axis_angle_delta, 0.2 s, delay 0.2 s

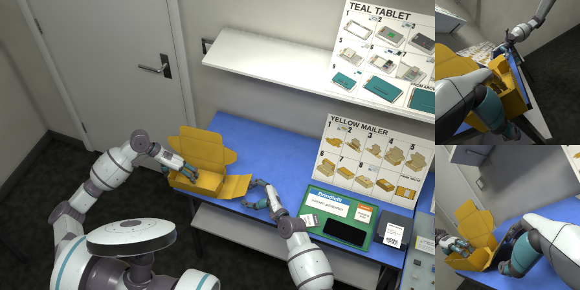R 681 -172 843, 5 91 -41, 98 3 19, 53, tips 22 21 153, 30 95 154, 6 95 155. L 691 133 808, 2 -23 -97, -6 97 -23, 99, tips 21 2 153, 30 -118 155, 6 -118 154. Base. Camera -277 -493 2487, 56 25 -79, 34 -94 -6

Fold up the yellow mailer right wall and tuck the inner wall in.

right position: 0.0 0.1 0.4; rotation: -0.70 -0.66 0.29 1.7; gripper: 5.4; thumb: 0.0 0.0 0.0; index: 0.1 0.0 0.0; middle: 0.0 0.0 0.0
left position: 0.0 -0.1 -0.6; rotation: 0.99 0.14 0.08 0.4; gripper: 10.0; thumb: 0.0 0.0 0.0; index: 0.0 0.0 0.0; middle: 0.0 -0.1 0.0
base: 0.0 0.0 0.0
